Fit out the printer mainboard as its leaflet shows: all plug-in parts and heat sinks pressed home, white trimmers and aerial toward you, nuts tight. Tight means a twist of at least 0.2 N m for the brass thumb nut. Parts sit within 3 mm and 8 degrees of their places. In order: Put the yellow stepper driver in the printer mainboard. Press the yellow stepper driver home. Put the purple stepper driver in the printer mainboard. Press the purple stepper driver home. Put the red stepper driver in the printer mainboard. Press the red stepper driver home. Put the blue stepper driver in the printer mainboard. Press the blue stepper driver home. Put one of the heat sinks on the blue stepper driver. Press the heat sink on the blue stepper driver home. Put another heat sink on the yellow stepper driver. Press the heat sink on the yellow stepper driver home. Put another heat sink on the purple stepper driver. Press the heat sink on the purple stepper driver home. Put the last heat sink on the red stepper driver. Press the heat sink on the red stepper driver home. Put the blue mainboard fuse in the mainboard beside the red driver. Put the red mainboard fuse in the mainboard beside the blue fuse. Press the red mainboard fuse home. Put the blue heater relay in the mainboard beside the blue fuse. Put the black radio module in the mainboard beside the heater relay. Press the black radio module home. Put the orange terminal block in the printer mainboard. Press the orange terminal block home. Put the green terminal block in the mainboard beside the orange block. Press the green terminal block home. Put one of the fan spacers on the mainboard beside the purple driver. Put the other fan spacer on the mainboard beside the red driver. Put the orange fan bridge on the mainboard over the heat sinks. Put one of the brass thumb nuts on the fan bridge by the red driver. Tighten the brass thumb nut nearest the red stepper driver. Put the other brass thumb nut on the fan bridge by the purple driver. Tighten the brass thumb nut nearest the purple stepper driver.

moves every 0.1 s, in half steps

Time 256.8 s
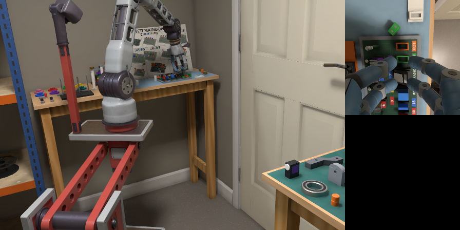C519 R506592728513599511543504410014t518486646i518516646m482513647r482485646e454485651

Rt500504500i500496500m500495500r500504500
Rt500504500i500496500m500495500r500504500
Rt500504500i500496500m500495500r500504500
Rt500504500i500496500m500495500r500505500
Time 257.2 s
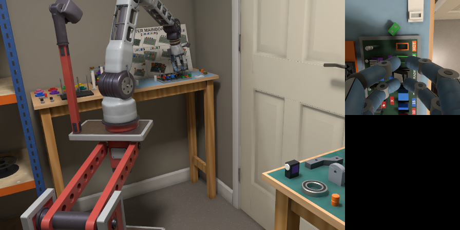C519 R506592728513599511543504410004t518491646i518511646m482507647r482489646e454485651

Rt500504500i500496500r500505500
Rt500504500i500495500r500505500
Ri500495500r500505500
Rt500507497i500489495m500488494r500511495
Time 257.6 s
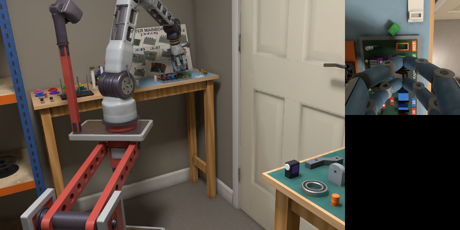C519 R506592728513599511543504410000t518494647i518507647m482506647r482493648e454485651

Rt500511495i500484492m500483492r500516492
Rt500504498i500495497m500493497r500506497
Rm500494497
R503500493r500505497
R505500490t500503498i500495498m500495497
R505506492
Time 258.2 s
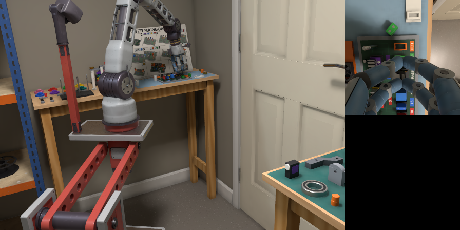C519 R507592727513599511543504410000t518495646i518507646m482505647r482493647e454485650

R501512497r500505498
R499512498t500503499
R500510500m500495498
R502506499i500496498
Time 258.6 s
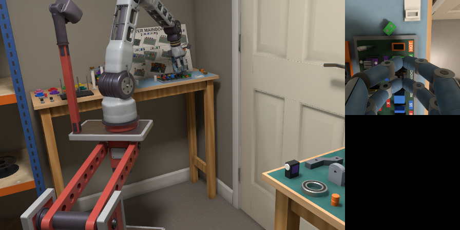C519 R507594726513599511543504410000t518494646i518507646m482505646r482493646e454485651

R502502496m500493498
R502502496m500495498r500504498
R501502497
R501504497
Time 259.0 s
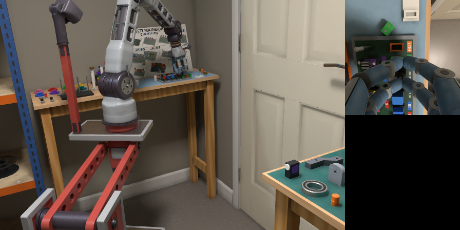C519 R507595726513599511543504410000t518495646i518507646m482505647r482493646e454485650

hold
R502502499t500502498
Rm500496497
R500500500t500502499m500496498
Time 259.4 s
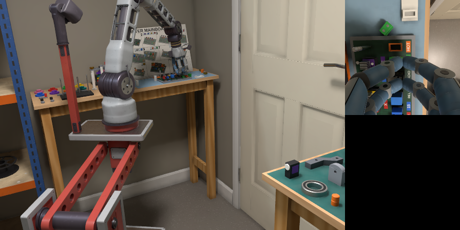C519 R508595725513599511543504410000t518494646i518507646m482505646r482493646e455485650

R500496500r500503498
R500490500
R500484500m500496498
R500488500
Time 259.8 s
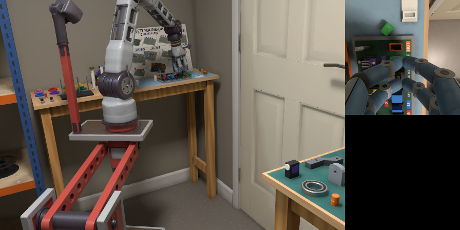C519 R508593725513599511543504410000t518494646i518507646m482505646r482492646e454485649

hold
hold
R496500505505500504500
R495500510510500505500t500501499i500498499m500499499r500502499
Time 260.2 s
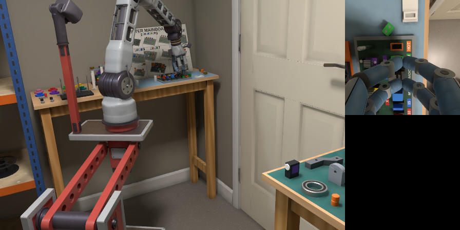C519 R507592726512599512543506410000t518494646i518507646m482505646r482492646e454484649

R496500512512500504500t500497500i500502500m500504500r500497500
R494500513512500504500t500495500i500504501m500507501r500495501
R494500513510500505500i500504501
R496500512510500505500
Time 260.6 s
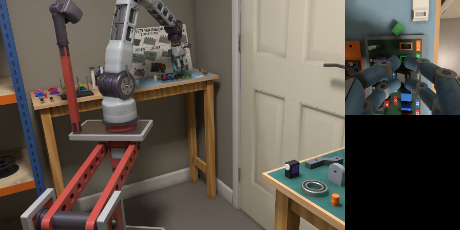C519 R506592729508597521542515411004t518490646i518510647m482511646r482489646e454484648

R498500508i500501500m500501500r500499500
R499498503503500501500r500501500
R500500500m500499500
hold
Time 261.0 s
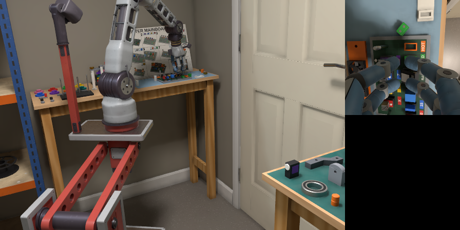C519 R506592730507597524542519411006t518489646i518511647m482512646r482488646e454484648

Rt500501500
Ri500499500m500499500
Rm500499500r500501500
R501504497
R501506497
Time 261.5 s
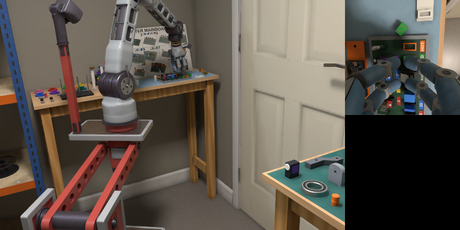C519 R506593729507597524542519411004t518490646i518510647m482510647r482489646e454484648

R501506497
R501504497
R501502497
R502502496
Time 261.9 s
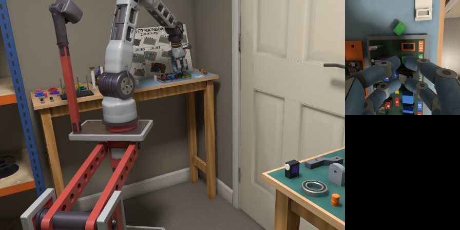C519 R506594729507597524542519411004t518490646i518510647m482510647r482490646e454484648

R502502496
R502502496
R502502496
R502504496
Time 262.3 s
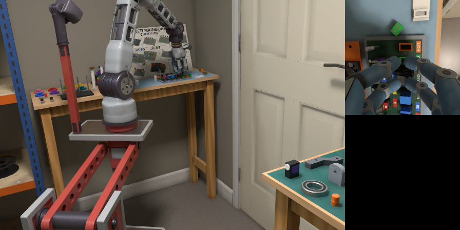C519 R506594728507597524542519411004t518490646i518510647m482510647r482490646e455484648

R501504497
R501504497
hold
hold
R500502500
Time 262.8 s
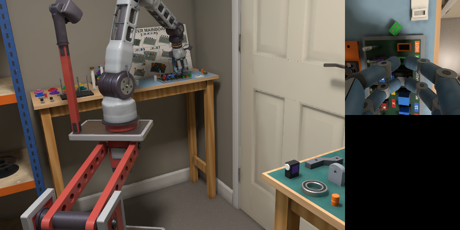C519 R507595728507597524542519411004t518490646i518510647m482510646r482490646e455484648

hold
hold
hold
R498502501r500501501
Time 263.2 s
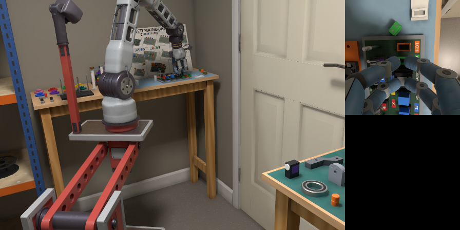C519 R507595728507597524542519411004t518490646i518510647m482510646r482490646e455484648

R498504501
R500506500
R501508502m500500501
R501510502r500502499
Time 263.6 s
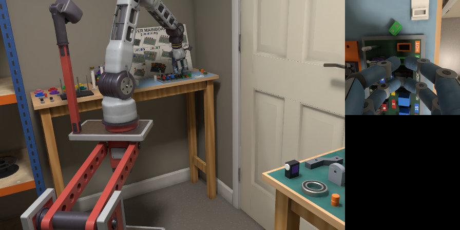C519 R507595728507597524542519411004t518490646i518510647m482508646r482489648e455484648

hold
Rm500503502
Rm500504502
Rr500501499
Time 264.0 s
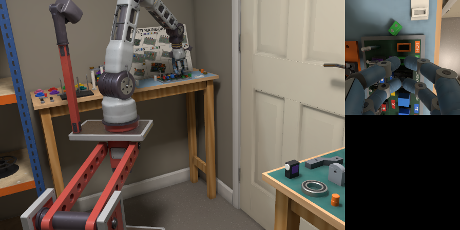C519 R507596728507597523542519411004t518490646i518510647m482507645r482490647e455484648

R500508500503500501500m500505503
R500508500507500503500m500505503
R500508500512500504500m500505503
R502510499515500505500m500505503
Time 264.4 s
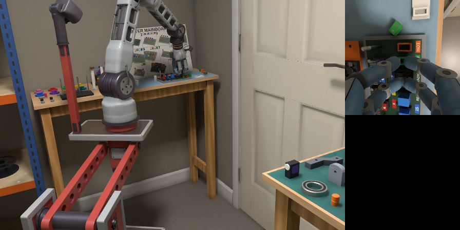C519 R507596727504596529541525412004t518490646i518510647m482509646r482491646e456484647

R503510501515500505500m500505503r500499501
R501510502509500504500
Rm500505503
hold
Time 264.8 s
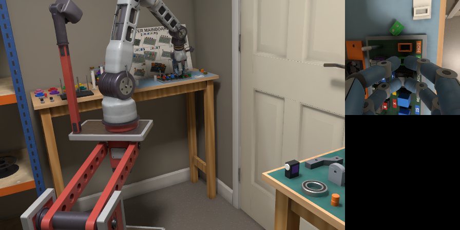C519 R507596727502594534541530414004t518490646i518510647m482509646r482491647e456484645

hold
R500514504m500506503r500499500
R500516504498502497500
R500520507496502498500
R500522507496500498500
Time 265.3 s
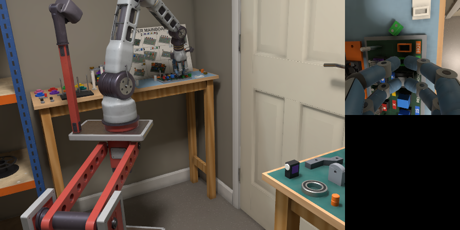C519 R507597727502595532541529413004t518490646i518510647m482509646r482490646e456484646

R501522506496500498500
R501522506498500497500m500507504
R500522504498500497500m500508505
hold
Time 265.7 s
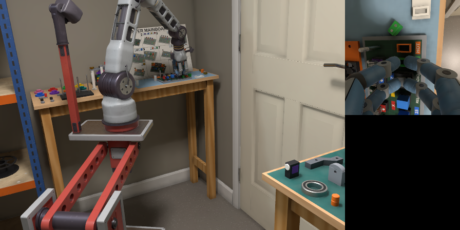C519 R507597727503595530541526413004t518490646i518510647m482508645r482489646e457484647

Rm500509505
Rr500501501
Rm500510505
R500522504507502500500m500510506
R500524504513502502500m500511506
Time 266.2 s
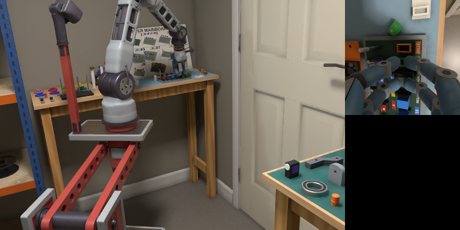C519 R507597727501595533540529413004t518490646i518510647m482508645r482490646e457484647

R500524504513500502500r500501501
R500520504507500500500m500512506
R499510503r500501501
R500496500500502496500
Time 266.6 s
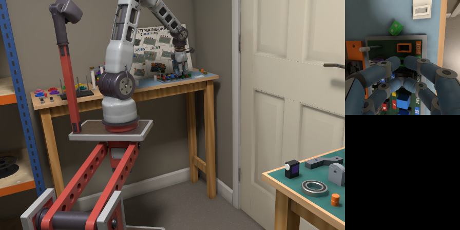C519 R507597727500593536540533415004t518490646i518510647m482509646r482490647e457484645

R500484500m500513506
R500478500r500500499
R500484500
R500492500500500500500m500494497
